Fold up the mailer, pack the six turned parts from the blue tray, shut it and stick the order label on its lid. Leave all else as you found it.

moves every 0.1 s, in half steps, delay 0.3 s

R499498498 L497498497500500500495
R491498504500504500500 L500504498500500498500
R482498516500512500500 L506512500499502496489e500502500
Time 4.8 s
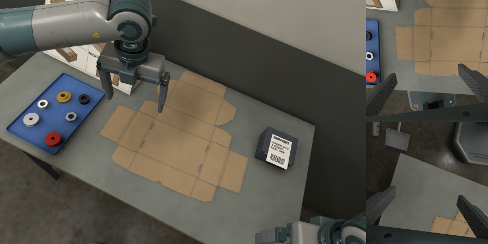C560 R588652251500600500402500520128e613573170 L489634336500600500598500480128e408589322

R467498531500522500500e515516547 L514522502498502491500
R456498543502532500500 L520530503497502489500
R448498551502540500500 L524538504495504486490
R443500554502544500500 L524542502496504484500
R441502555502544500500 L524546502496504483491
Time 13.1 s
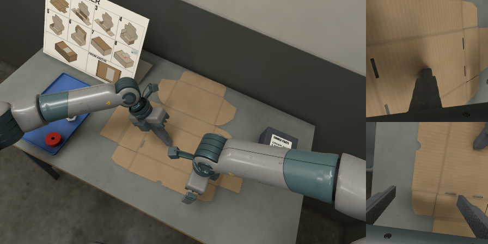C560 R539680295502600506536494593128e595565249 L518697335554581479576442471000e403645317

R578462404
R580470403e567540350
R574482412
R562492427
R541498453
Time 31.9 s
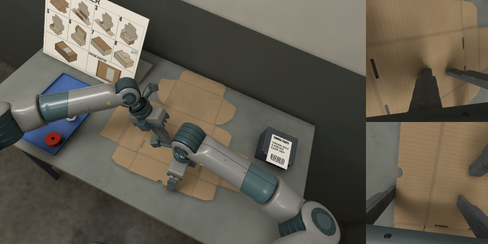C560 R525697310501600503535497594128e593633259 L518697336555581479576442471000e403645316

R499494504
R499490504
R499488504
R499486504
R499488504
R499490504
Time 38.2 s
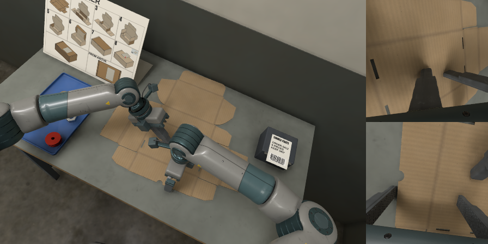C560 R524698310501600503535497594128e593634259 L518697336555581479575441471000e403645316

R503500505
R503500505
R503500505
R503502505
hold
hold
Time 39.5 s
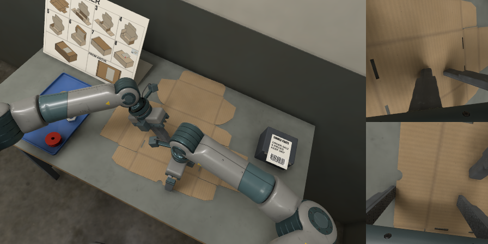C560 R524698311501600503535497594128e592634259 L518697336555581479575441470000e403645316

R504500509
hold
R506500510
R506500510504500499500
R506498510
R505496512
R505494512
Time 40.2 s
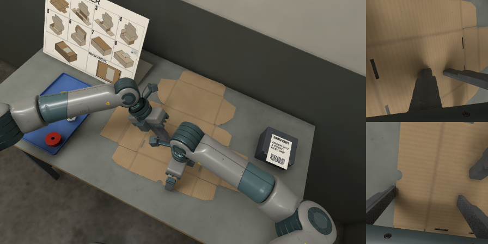C560 R524699311501600502535498594128e592634260 L518697336555581479575441470000e403645316

R506490510
R504488509
R503486511
R505486512
R505486512
R505486512
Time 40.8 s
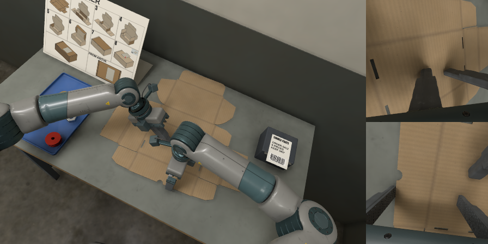C560 R524697311501600502534497594128e592634260 L518697336556581479575441471000e403645316

R505484512
R505482512
R505482512
R505482514
R505482514
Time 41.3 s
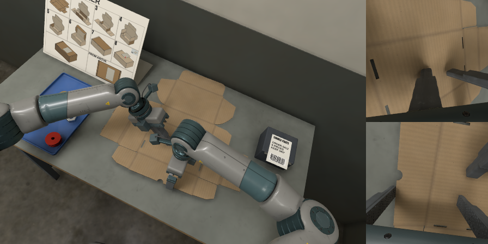C560 R525695311501600502534497594128e593632260 L518697336556581479575441471000e403645316

R505482514
R505482512
R505482512
R505484512
R503486511
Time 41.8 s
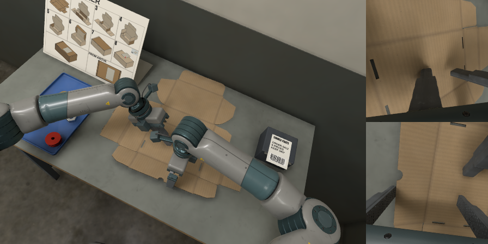C560 R525692312501600503534497594128e593631261 L518697336556581479575441471000e403645316

R504490509
hold
hold
hold
R498500493505500497500
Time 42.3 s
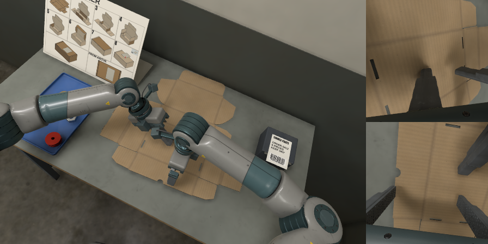C560 R526689313501600504535496594128e593630261 L518697336556581479575441471000e403645316

R495500486511500497500
R491500477518500492500
R488500472525500492500
R488500472527500490500
R491500477530500489500
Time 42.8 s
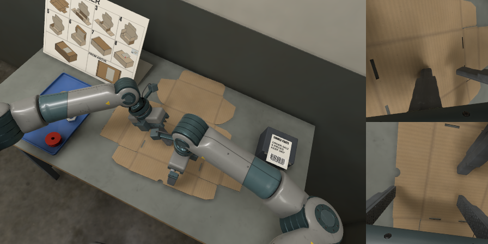C560 R525689312503600507535492593128e594630260 L518697336556581479575441471000e403645316

R495504486532500488500
R498506493532500488500
R499508498530498489500
R500508502525498490500
hold
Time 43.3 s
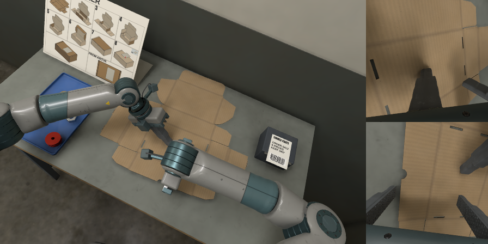C560 R524690308510596527533471590128e595632257 L518697336555581479575441471000e403645316

hold
hold
hold
hold
R500500502500502500500
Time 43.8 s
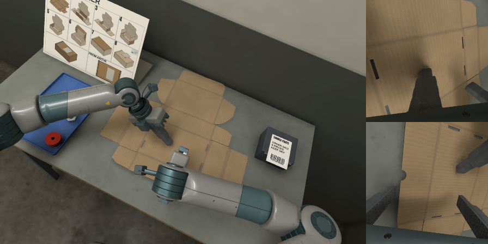C560 R524691308515591540531458585128e594635257 L518697336555581479575441471000e403645316

R501500504
R502500509
R504500509
R502498509
R500496506
R501492504
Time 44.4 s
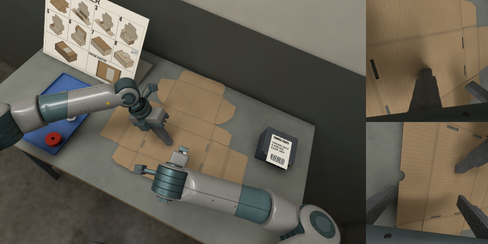C560 R524691309515591540531458585128e594635257 L518697336555581479575441471000e403645316

R501488504
R502484507502500500500
R504480509
R505474512
R507470514
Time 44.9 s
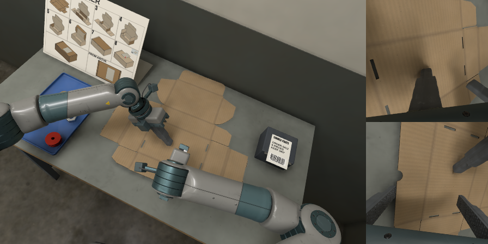C560 R524689310515591539531458585128e594634257 L518697336555581479575441471000e403645316

R508468517
R509468521
R509468523
R511470523
R510472527
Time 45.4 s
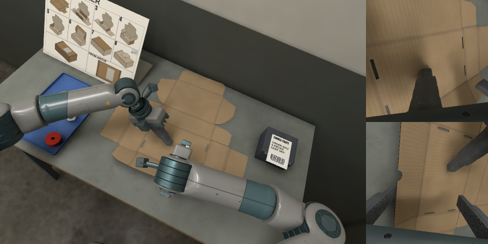C560 R525684311514591539531458585128e595631258 L518697336556581479575441470000e403645316

R512476528
R509484523
hold
hold
hold
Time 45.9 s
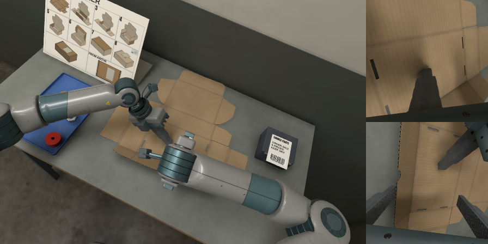C560 R526679315514591539531458585128e595627259 L518697336556581479575441470000e403645316

hold
R508502518498500501500
R515504531489500503500
R518510544480500507500
R519516548470500511500
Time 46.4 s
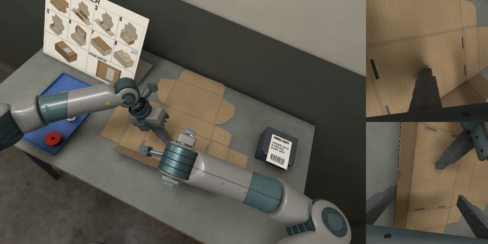C560 R526679316514591539531459586128e595627259 L518697336556581479575441470000e403645316

R517520546464500513500
R516522541459500516500
R514522534459500516500
R511522532461502517500
R511518530472500512500
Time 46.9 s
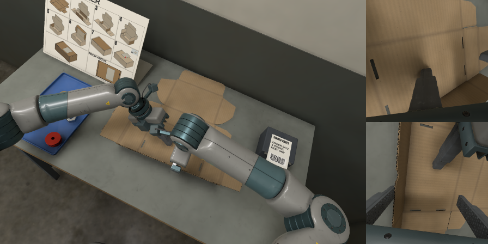C560 R529681324507598518533480592128e593626262 L518697336556581479575441471000e403645316

R511512530
R511510532
R511508530
R509508523
hold
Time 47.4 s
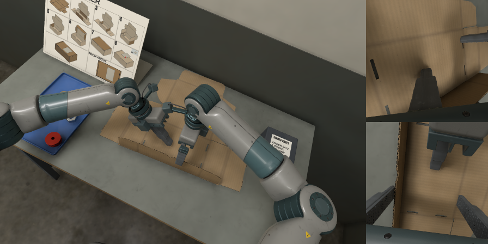C560 R531684329500600499534501594128e588626267 L518697336556581479575441471000e403645316

R504504509
hold
hold
hold
R496500493502502499500
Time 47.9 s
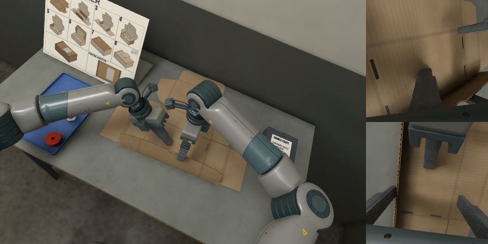C560 R532685332500600499534501594128e587626268 L518697336556581479575441471000e403645316

R492498483
R488498474
R489500470
R488502466e511498488
R486502466
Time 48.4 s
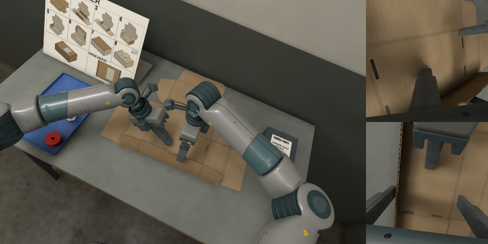C560 R531684330500600500535500594128e588626267 L518697336555581479575441471000e403645316

R486502467
R487502470
R491502479
hold
hold
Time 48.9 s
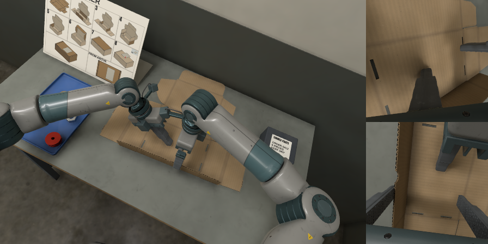C560 R529685324500600501535499594128e590626265 L518697336555581479575441471000e403645316

hold
hold
R508496517
R515494531
R520494542
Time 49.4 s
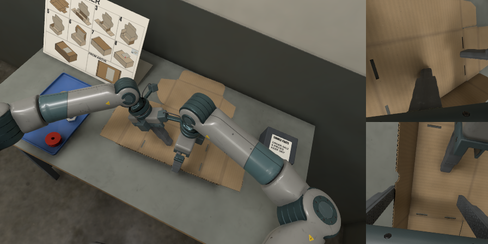C560 R528685322500600501535499594128e590626265 L518697336555581479575441471000e403645316

R521498547
R521504547
R518508544
R517512539
R514514534
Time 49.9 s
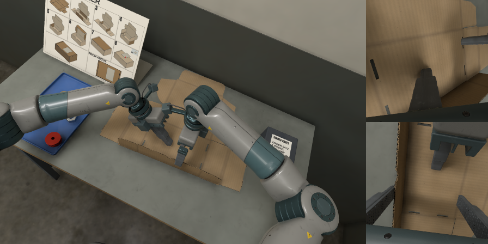C560 R531684329500600500535500594128e588625267 L518697336556581479575441471000e403645316

R513516530
R510516525
R508512518
hold
R503504505
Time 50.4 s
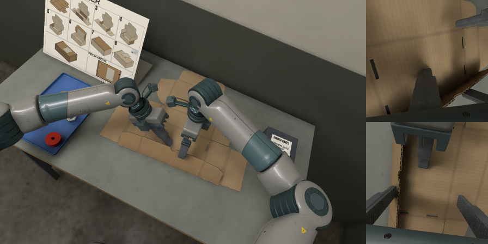C560 R534687335500600500535501594128e586625269 L518697336556581479575441471000e403645316

hold
hold
R494494490500498500500
R489486479
R482482465
R480480456
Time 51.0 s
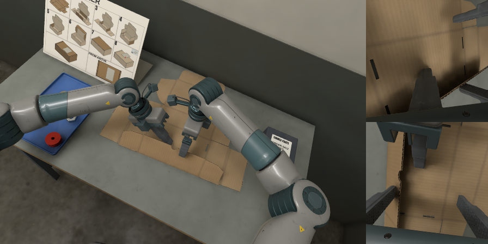C560 R534687337500600500535500594128e586626269 L518697336556581479575441470000e403645316

R479484451502500500500
R478484449
R479484451
R482478456
R492466467
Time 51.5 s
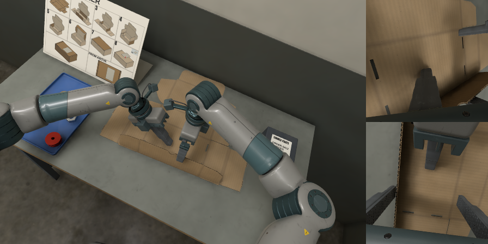C560 R531684329500600500534500594128e589625267 L518697336555581479575441471000e403645316

R500456475
R504462484
R504476493
hold
hold
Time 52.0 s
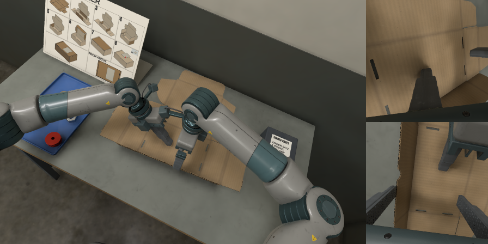C560 R529678322500600501534499594128e591622265 L518697336555581479575441471000e403645316

hold
hold
R500506484
R502514468
R506522467
R511530474
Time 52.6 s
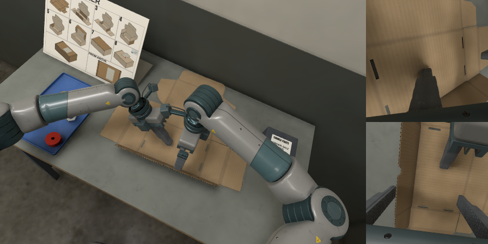C560 R529676321500600500534500594128e591622264 L518697336555581479575441471000e403645316

R510538484
R512544495498500500500
R514534516
R519520538
R520504551
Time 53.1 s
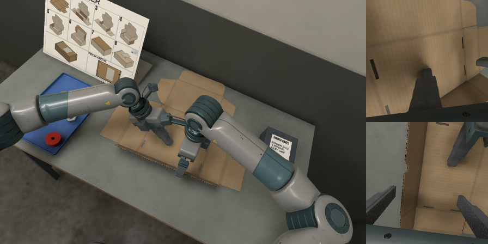C560 R531681316500600500534500594128e594625261 L518697336555581479575441470000e403645316

R520496552
R520496552
R518500552
R519508548
R517514546
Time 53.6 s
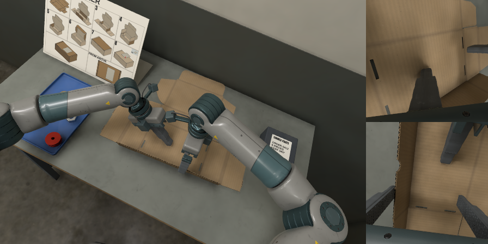C560 R534684323500600499534501594128e592625263 L518697336555581479575441470000e403645316

R516520541
R513524536
R513528530
R512530526
R511528521
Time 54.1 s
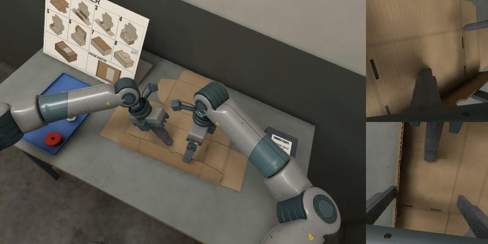C560 R537685332500600499534501594128e589625266 L518697336555581479575441470000e403645316

R508524517
R507520512
hold
hold
R504512507
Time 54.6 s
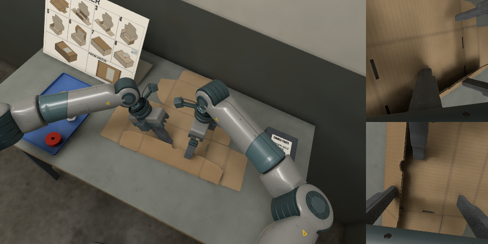C560 R539689336499600498534502594128e587627268 L518697336556581479575441470000e403645316

hold
hold
hold
hold
hold
